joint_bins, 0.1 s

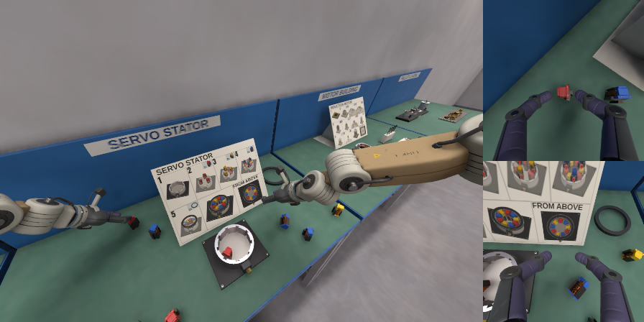R joints 104 27 -124 107 -30 -26 -139, 507 -118 150, 57 33 -76, 50 -86 0, 37, tips 0 -27 146, 0 27 147. L joints 100 70 -130 99 -24 -7 -173, 472 435 86, 54 -17 -82, -29 -96 0, 36, tips 0 27 146, 0 -26 147. Torso joints 549. Base. Head -1 37. Camera 107 0 613, 80 -2 -60, -2 -100 0

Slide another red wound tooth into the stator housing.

128 128 128 128 128 128 128 77 128 128 128 128 128 128 128 128 128 128 128 128 128 73 128 128 128 128 128 128 128 128 128 128 128 128
